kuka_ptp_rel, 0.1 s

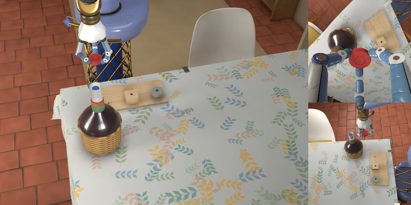R joints 2 26 -2 89 1 65 -125, 549 -30 321, 0 0 -100, -51 86 1, 40, tips 0 -27 146, 24 14 145, -25 14 146. Torso joints 587. Camera 1500 37 1084, -69 10 -72, 11 99 3

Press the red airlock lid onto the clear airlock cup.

PTP_REL {A1 0.07, A2 2.31, A3 0.13, A4 -4.22, A5 -0.01, A6 1.91, A7 0.12}
GRIP(24.7)
